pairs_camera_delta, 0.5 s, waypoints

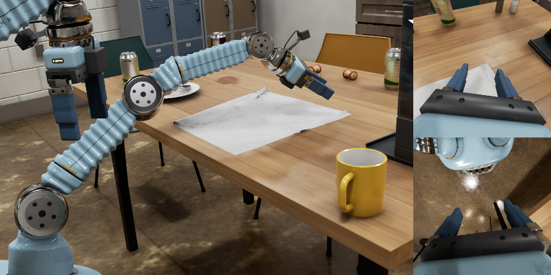R -193 -26 783, 8 93 35, 21 -36 91, 94. L 313 -132 1314, 84 45 30, 7 47 -88, 62. Camera 439, -8 -93 -35

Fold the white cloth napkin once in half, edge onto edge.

R: position x=+0 y=+0 z=+0 rotation rx=+0.1 ry=+0.0 rz=-0.1 | L: position x=-133 y=-5 z=-9 rotation rx=+18.7 ry=+2.8 rz=+31.6 grip=+8
